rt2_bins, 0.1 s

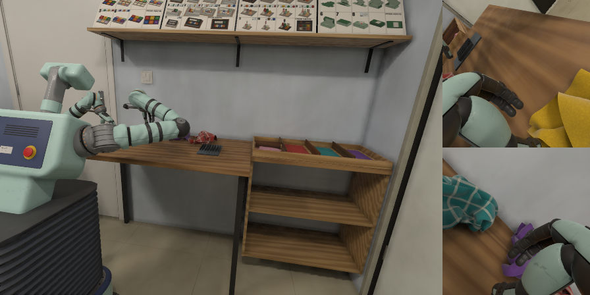R 573 -210 937, 25 1 -97, 97 0 25, 33, tips 13 16 105, 18 62 105, 3 62 105. L 508 8 873, 1 3 -100, 7 100 4, 39, tips 12 -13 104, 17 -65 105, 3 -66 106. Base. Camera -596 -799 1158, 95 13 -27, 15 -99 6

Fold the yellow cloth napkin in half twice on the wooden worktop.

0 128 128 128 128 128 128 151 128 128 128 128 128 128 128 128 128 126 133 129 125 129 128 118 128 128 128 128 128 128 128 128 128 128 128 128
